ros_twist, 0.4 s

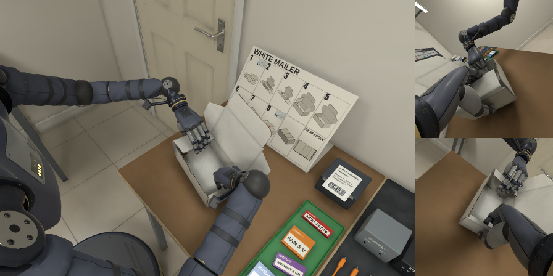R 520 -158 842, 2 2 -100, 7 100 2, 0, tips 16 36 121, 17 54 121, 6 45 60, -10 43 56, -22 41 51. L 525 34 877, -1 -42 -91, 1 91 -42, 65, tips 15 -4 124, 21 -87 126, 4 -81 125, -12 -86 121, -28 -96 106. Base. Camera 245 -478 1569, 37 55 -75, 84 -55 1

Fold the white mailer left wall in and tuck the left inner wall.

right_twist: {linear: {x: 0.000, y: 0.000, z: 0.000}, angular: {x: 0.00, y: 0.00, z: 0.00}}
right_gripper: {position: 0.000}
right_thumb: {thumb_x: 0.000, thumb_y: 0.000, thumb_z: 0.000}
right_index: {index_x: 0.000, index_y: 0.000, index_z: 0.000}
right_middle: {middle_x: 0.000, middle_y: 0.000, middle_z: 0.000}
right_ring: {ring_x: 0.000, ring_y: 0.000, ring_z: 0.000}
right_little: {little_x: 0.000, little_y: 0.000, little_z: 0.000}
left_twist: {linear: {x: -0.001, y: 0.017, z: 0.019}, angular: {x: -0.30, y: 0.02, z: 0.00}}
left_gripper: {position: 0.032}
left_thumb: {thumb_x: 0.003, thumb_y: -0.060, thumb_z: -0.008}
left_index: {index_x: 0.000, index_y: 0.043, index_z: -0.004}
left_middle: {middle_x: 0.000, middle_y: 0.034, middle_z: -0.004}
left_ring: {ring_x: 0.000, ring_y: 0.030, ring_z: 0.000}
left_little: {little_x: 0.003, little_y: 0.048, little_z: 0.011}
cmd_vel: {linear: {x: 0.000, y: 0.000}, angular: {z: 0.000}}
